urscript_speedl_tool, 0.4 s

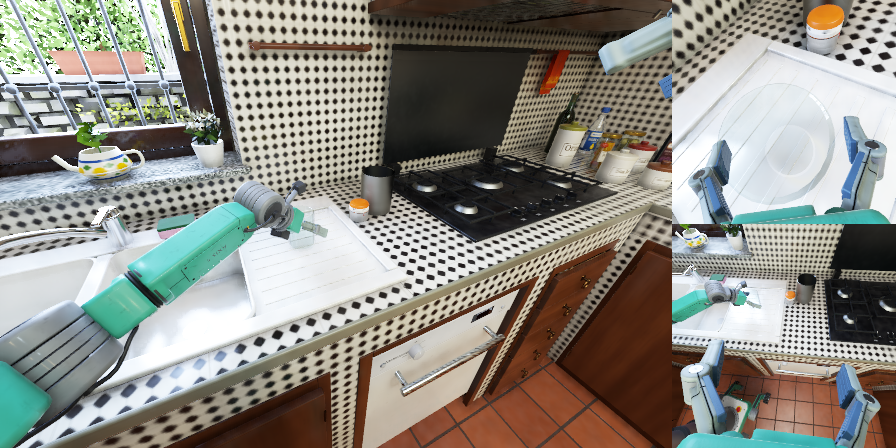R 299 14 299, -39 66 64, 91 18 37, 116. L -92 383 604, 26 69 68, 93 0 -37, 116. Base. Camera 432, 0 52 85, 100 0 0

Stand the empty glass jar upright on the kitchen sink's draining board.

speedl(in_tool([0.000, 0.000, 0.000, 0.00, 0.00, 0.00]), a=5) # right
rq_move(0) # right
speedl(in_tool([0.009, -0.003, -0.109, 0.00, 0.00, 0.00]), a=5) # left
rq_move(0) # left
set_base([0.000, 0.000, 0.000])
